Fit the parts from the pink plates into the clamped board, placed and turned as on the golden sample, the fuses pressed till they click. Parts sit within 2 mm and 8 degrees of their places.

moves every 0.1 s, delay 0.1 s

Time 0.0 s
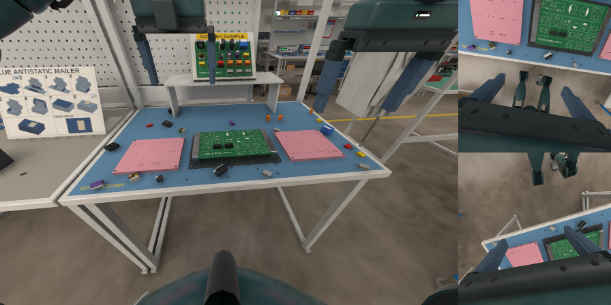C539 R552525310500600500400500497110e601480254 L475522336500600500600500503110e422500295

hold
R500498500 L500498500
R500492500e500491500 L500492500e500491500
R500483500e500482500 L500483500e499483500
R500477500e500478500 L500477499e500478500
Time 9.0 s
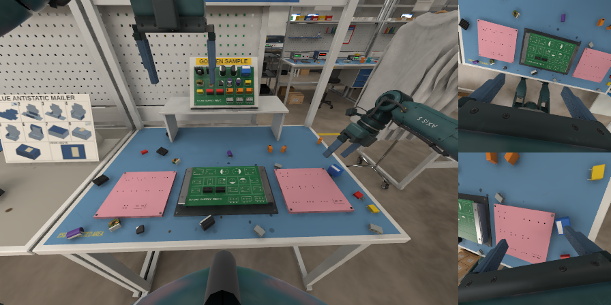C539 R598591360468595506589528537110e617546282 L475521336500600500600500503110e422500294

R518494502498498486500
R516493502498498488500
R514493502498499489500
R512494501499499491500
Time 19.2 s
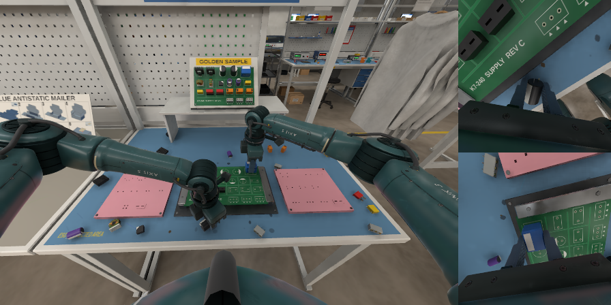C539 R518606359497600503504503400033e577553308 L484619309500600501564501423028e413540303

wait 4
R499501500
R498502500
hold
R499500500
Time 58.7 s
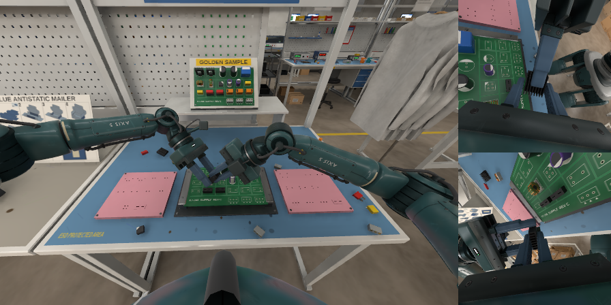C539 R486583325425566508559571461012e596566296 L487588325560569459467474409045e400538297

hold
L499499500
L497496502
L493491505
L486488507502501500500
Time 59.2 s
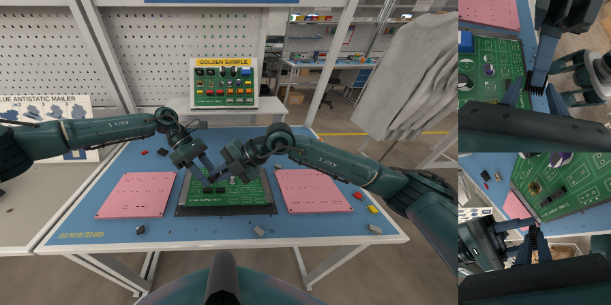C539 R486583325425566508559571461012e596566296 L486587325560569459467474409047e400538296

L479486508505504500500
L471490505511510500500
L463498499520518500500
R500500501499501499500 L456505494526526501500
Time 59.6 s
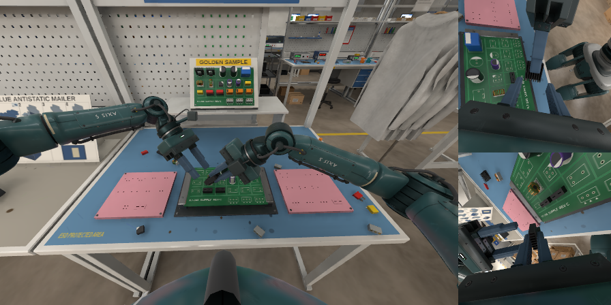C539 R486583325425566508559571461012e596566296 L477582328557572461461482410047e396535294

R499501504497503497500 L450509491529532503500
R498504510493507493500 L449511490529536505500
R496507519488513488500 L448511490528538506500
R494509527483519483500 L447511490525539508500e477495471
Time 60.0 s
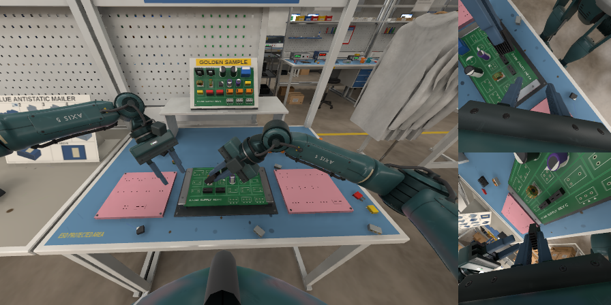C539 R485584329431572507560563450012e590563300 L453586324536590475419516443047e382534281

R493511532481526479500 L447511490522540510500
R492511535481530476500 L450509491519540511500
R492511536484532475500 L454508491515537512500
R493511534488531476500 L463506493511529511500
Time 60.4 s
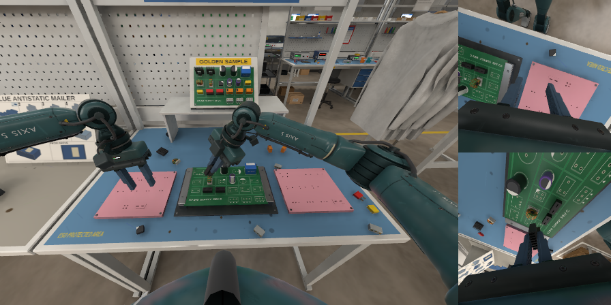C539 R482588341456590505551529419012e574555308 L433589320514599490401514497047e375533270

R495511531492529478500 L477504495506519507500
R495511527495525481500 L487502497503511504500
R496514520498519486500 L494501499501505502500
R497516513499513491500
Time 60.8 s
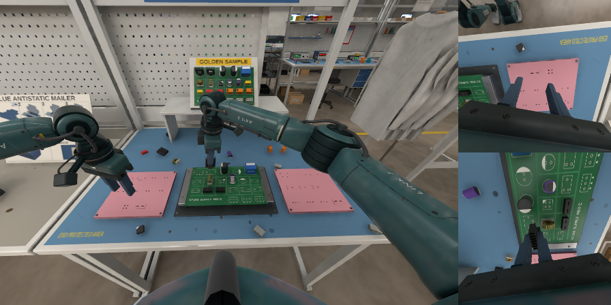C539 R479593355490599502516504401012e547546311 L422591318501600500404501529047e371534263

R499516507500507496500
R500514502
R500510500
R500506500
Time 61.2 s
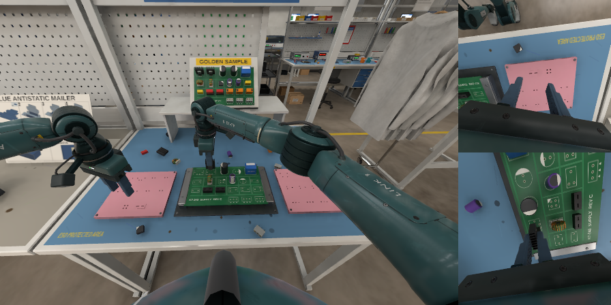C539 R479600358498600502503502400012e538547309 L421591318500600500405500531047e371534263

hold
hold
hold
R500501500
R500503500501500499500
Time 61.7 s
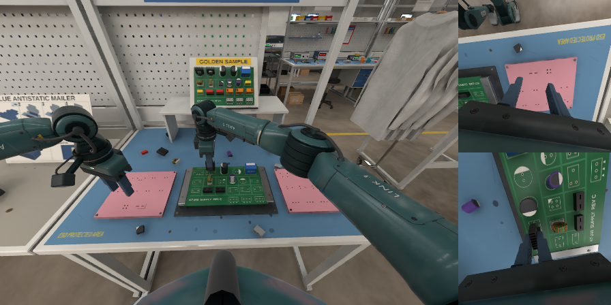C539 R479602358498600502504502400012e538548309 L421591318500600500405500530047e371534263

R500504500
R499504500
R500504500
R500505500
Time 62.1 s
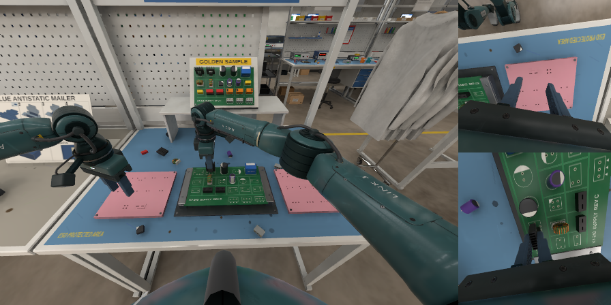C539 R478603358499600503503503400012e538549309 L421591318500600500405500530047e371534263

R500507499
R500509500
R500501500
hold
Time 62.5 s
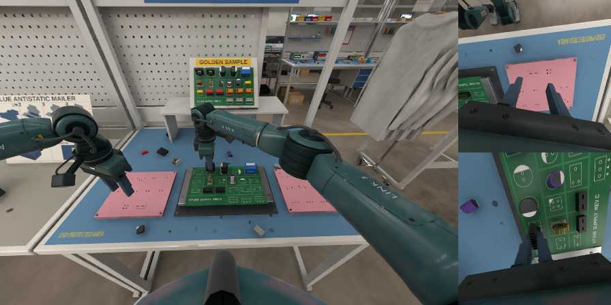C539 R478603359499600503504503400012e538549310 L421591318500600500405500530047e371534263

hold
hold
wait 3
R500501499
R500501498
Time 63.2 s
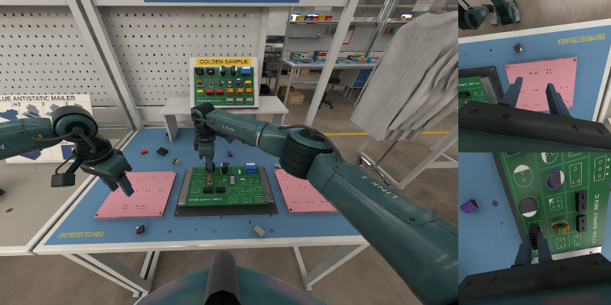C539 R478603358499600503504503400012e538549309 L421591318500600500405500530047e371534263

R500502498
R501501499
R501501499
R501502500
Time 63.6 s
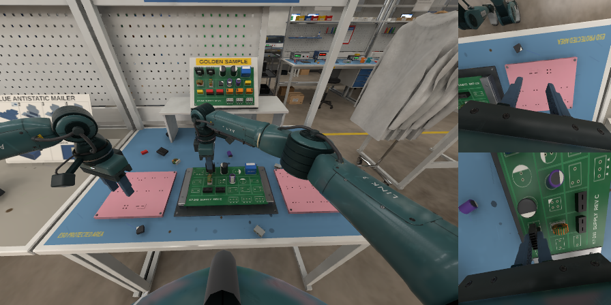C539 R478604358499600503504503400012e539549309 L421591318500600500405500530047e371534263

R501503501
R500502501
R499502501
R499502500
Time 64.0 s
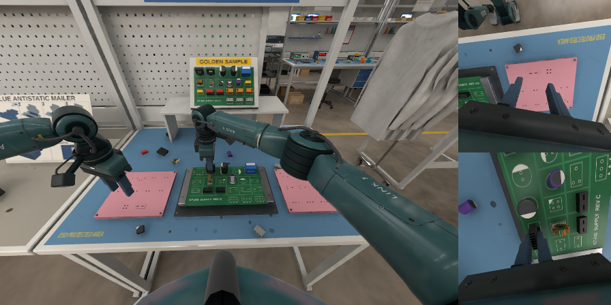C539 R479605358499600503503503400012e538550309 L421591318500600500405500530047e371534263

R499502499
hold
R500503499
hold
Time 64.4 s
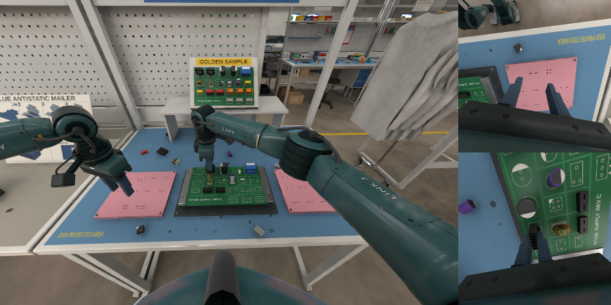C539 R478605358499600503503503400012e538550309 L421591318500600500405500530047e371534263

hold
R501502500
hold
hold
R500500500
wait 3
R500500500500500500514
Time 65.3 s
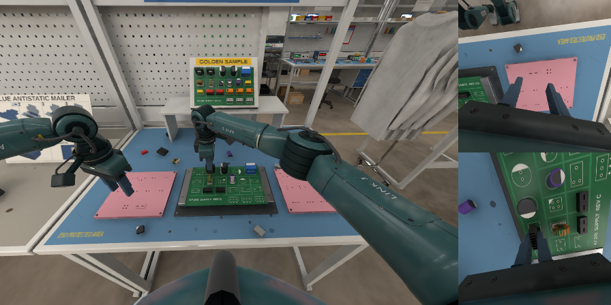C539 R478605358499600503504503400012e538550309 L421591318500600500405500530047e371534263

R500500500500500500507
hold
hold
hold
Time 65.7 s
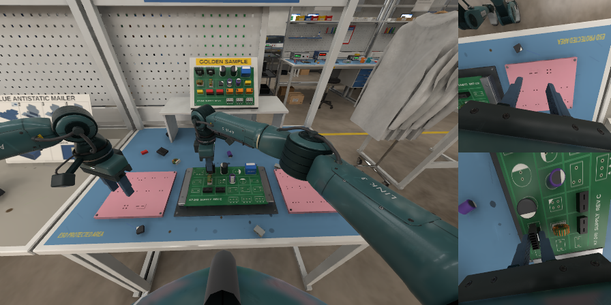C539 R478605358499600503504503400019e538550309 L421591318500600500405500530047e371534263

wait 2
R501494499
R502487498500499500540
R508484491500496500540
R515487481500492500540
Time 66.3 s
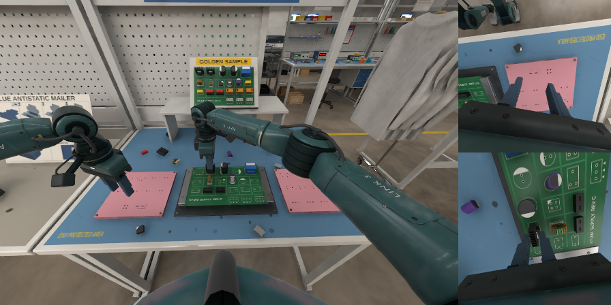C539 R479601357499600503505503400024e539548310 L421591318500600500405500530047e371534263

R524494470499488500534
R530501460499484500500
R535506454499481499500
R538509450499479499500
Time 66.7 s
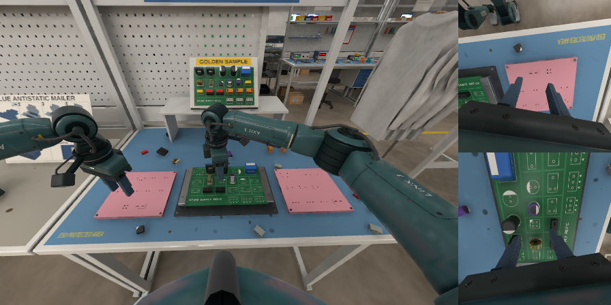C539 R490599343498600503525503403060e558549311 L421591318500600500405500530047e371534263

R539509448499479500500
R539509448498479500500
R539509448498479499500
R538510450498480499500
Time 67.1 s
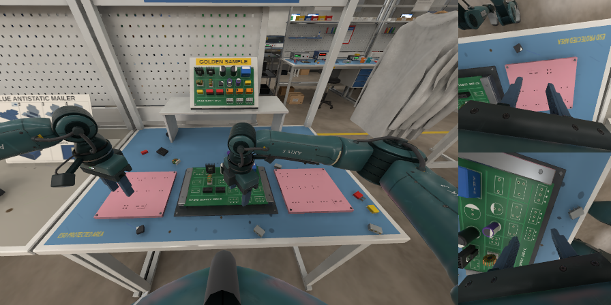C539 R507603321498600502554503416063e580553307 L421591318500600500405500530047e371534263

R532511457499483500500
R525512467499486500500
R515511479499491499500
R507509490499496499500
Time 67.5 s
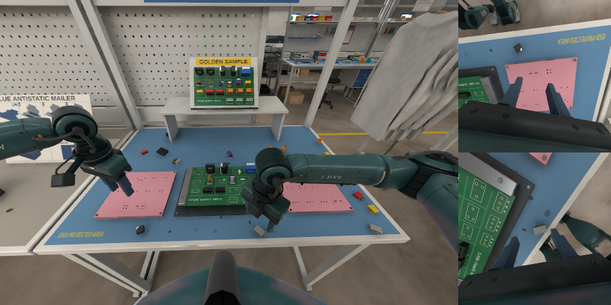C539 R520608304498600502572503431063e596555299 L421591318500600500405500530047e371534263

hold
hold
hold
R500505500500500500480
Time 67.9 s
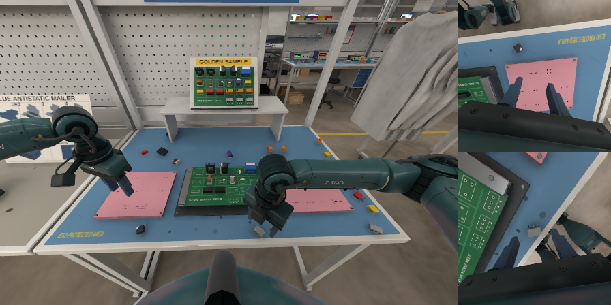C539 R521609302499600501573502432063e597556298 L421591318500600500405500530047e371534263

R500511500
R501518501500500501500
R500522501
R500519500
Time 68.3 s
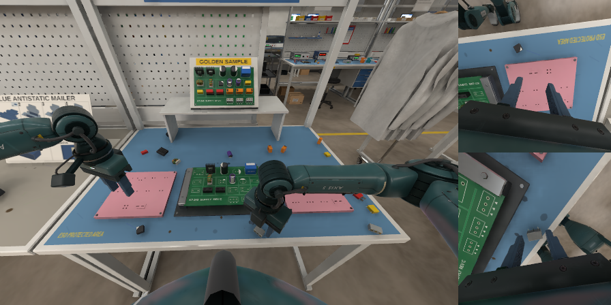C539 R521616303498600501573502432043e598560297 L421591318500600500405500530047e371534263

R500511500
R500505500
hold
hold
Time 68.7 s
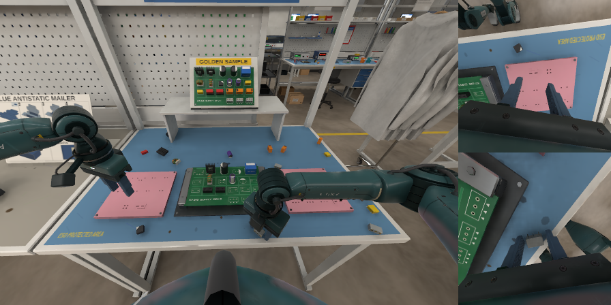C539 R521620303498600501573503432042e598561296 L421591318500600500405500530047e371534263

R500500500500500500460
R500500500500500500460
R500500500500500500460
R499500500500500500467
hold
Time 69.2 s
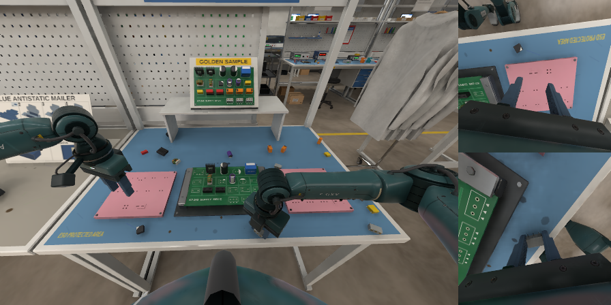C539 R521620303498600501573502432029e598561296 L421591318500600500405500530047e371534263

R500500500
hold
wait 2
R500495500 L506499501500505498500
R500490500 L514498501501512496500
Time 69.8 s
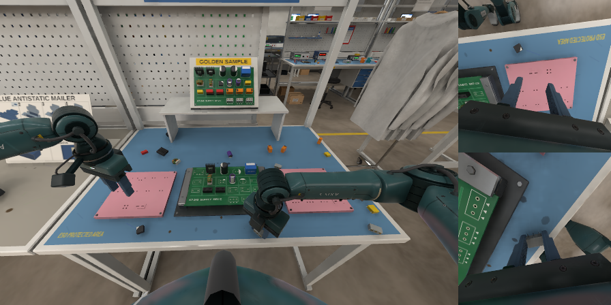C539 R521619303498600501573502432029e598561296 L422591318501600500405501531047e371534263

R499482502499501502500 L526496502503522493500
R496474506496503505500 L537494503505531490500
R490469513490509510500 L545492504507539487500
R484467521484514515500 L549491504509543486500
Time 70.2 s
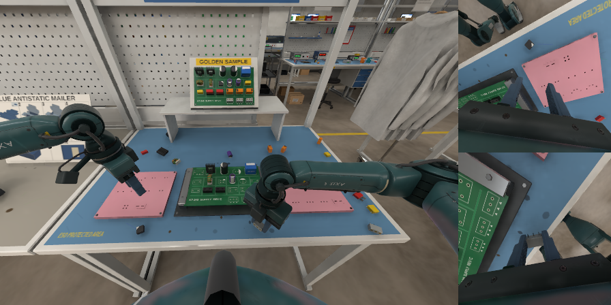C539 R520610304492600497571503429029e599558297 L435589319513599503424508565047e373534266

R478467528479518519500 L550491504512543487500e508501515
R475466533474520521500 L551491505515542487500e508502515
R476467532473519520500 L551490504518542487500e509503515
R479469529475516517500 L551490504520541487500
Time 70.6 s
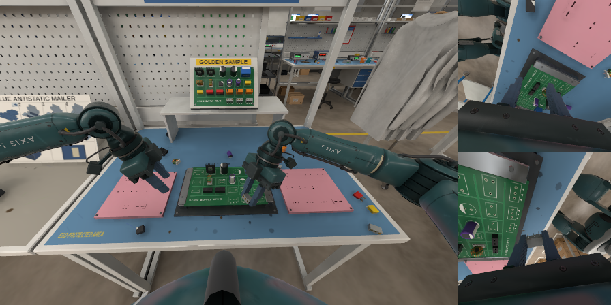C539 R509593319457584467547489412029e597558298 L460585321538592506489497599047e378536274

R485478520481511512500 L550490504522539487500
R491487512488506507500 L549490505524538488500
R495494506495503503500 L549490505527537489500
L549490504527534489500e516511518
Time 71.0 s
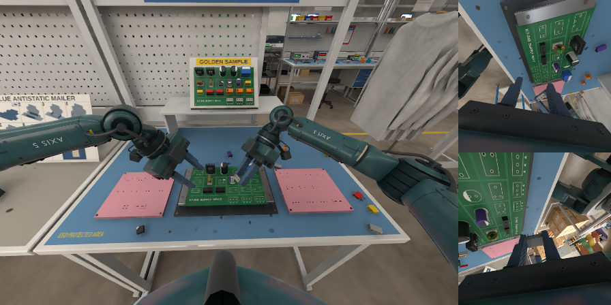C539 R505586325443570457539477411029e593560300 L479581323556582509536466587047e382539281

R500500500 L543493503525528490500e516509516
R500500500500500500500 L535496503521521493500
R500500500 L524499503514513495500
L513501502507506497500
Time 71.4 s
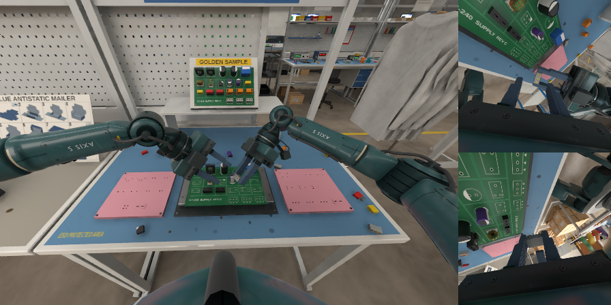C539 R504586325443570457539477411029e592560300 L496578324569571511558436550047e389543288

hold
L501501500500501500500
hold
hold
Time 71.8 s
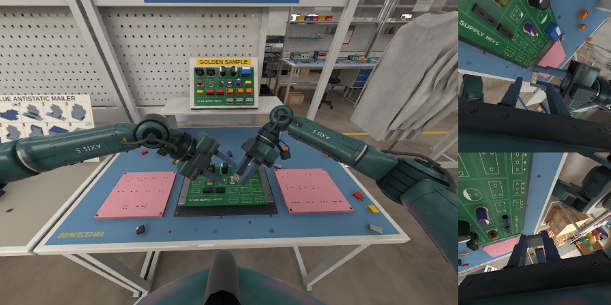C539 R504586325443570457539477411029e592560300 L499579325571569511558433546047e391544289

L503504500501499498481
L507508501502499497500
L513513501502499497500
L517515503501499497500
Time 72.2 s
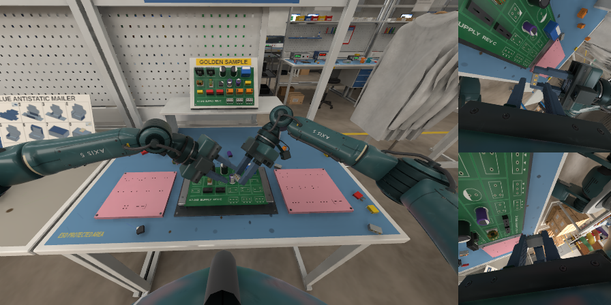C539 R504586325443570457539477411029e592560300 L501581325573567513556430545030e391546290

L514512502
L508508501
hold
L501501501
